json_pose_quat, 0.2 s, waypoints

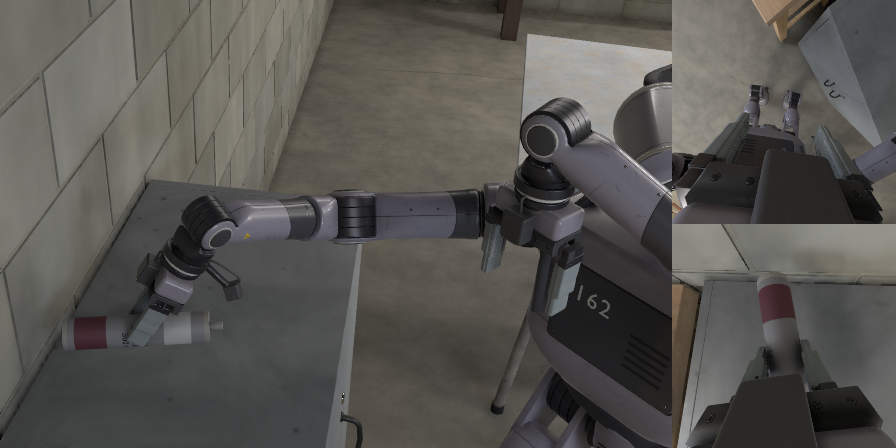R 648 -481 76, 46 -25 -85, -50 -86 -2, 47. L 340 -39 300, 0 0 -100, 0 -100 0, 94. Camera 1081 465 935, -54 -64 -55, -78 62 5
{"right": {"position": [0.648, -0.481, 0.076], "rotation": [0.064, 0.929, -0.254, 0.264], "gripper": 0.047}, "left": {"position": [0.340, -0.039, 0.300], "rotation": [0.000, 1.000, 0.001, -0.001], "gripper": 0.094}}

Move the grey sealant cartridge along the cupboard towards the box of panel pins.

{"right": {"position": [0.584, -0.545, 0.086], "rotation": [0.067, 0.928, -0.253, 0.265], "gripper": 0.036}, "left": {"position": [0.339, -0.040, 0.300]}}
